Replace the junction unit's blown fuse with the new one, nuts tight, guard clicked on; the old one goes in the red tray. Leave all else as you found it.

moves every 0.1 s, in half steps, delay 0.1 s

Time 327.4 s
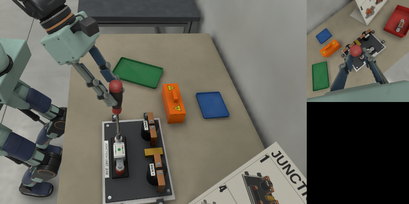C550 R489606345552584484471499404033e379525402

hold
R501500494502500500500
R502502490504500501500
R500504492504500501500
R499506496
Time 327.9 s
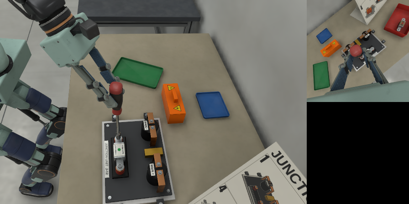C550 R489606344552585486471502404033e380525401

R499506496500502500500
R501506496
hold
R500506498500500502500
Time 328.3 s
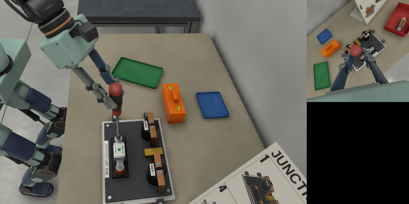C550 R489606343552584486471503404033e381525401

hold
hold
R500506500500508502500
R500504500500514502500
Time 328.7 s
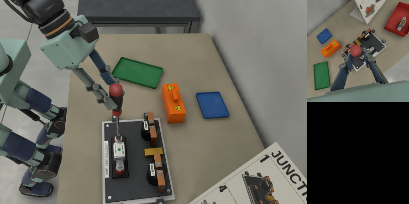C550 R489607343552585487470503405033e381526401

R500504502498510500500
R500504500500504500500
hold
R500504500
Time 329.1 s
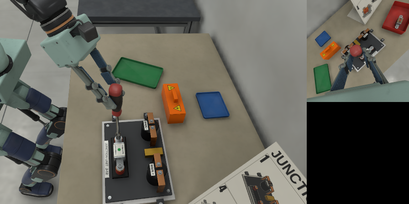C550 R489607343551585484465503406033e381525401

hold
R500504500500502502500
R500504500500508502500
R500504500500514502500
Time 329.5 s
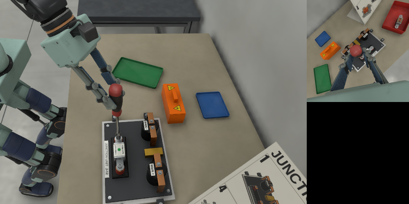C550 R489607343550585482463503407033e381525401

R500504500500512502500
R500504500
hold
hold
R500504500500508502500
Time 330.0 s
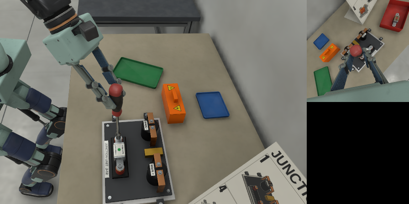C550 R489607344549585480458503409033e381525402

R500504500500514502500
R500504500500512500500
hold
hold
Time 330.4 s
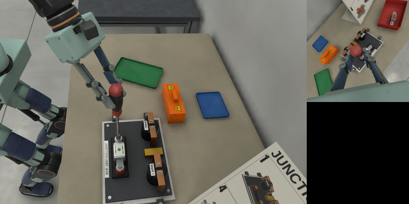C550 R489607344548585477452503412033e380525402

R500504500
R500504500500502502500
R500504500500508502500
R500504500500514502500
R500504500500512502500
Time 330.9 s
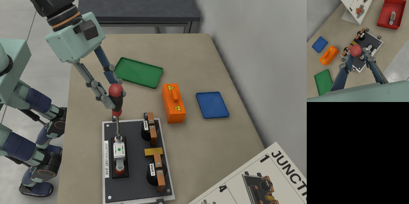C550 R489607344547585475449503414033e381525402

hold
hold
R500504500500510502500
R500504500500516502500
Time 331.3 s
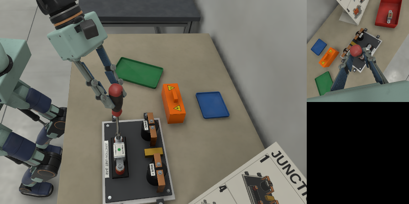C550 R489607344546585473446503416033e381525402

R500504500500512502500
hold
hold
R500504500500516500500
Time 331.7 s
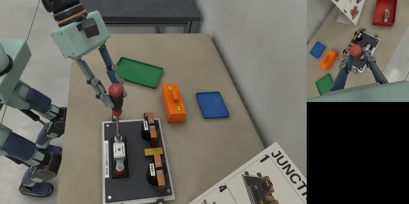C550 R489607344544585470441503420033e381525402

R500504500500528500500
hold
R500504498500508500500
hold
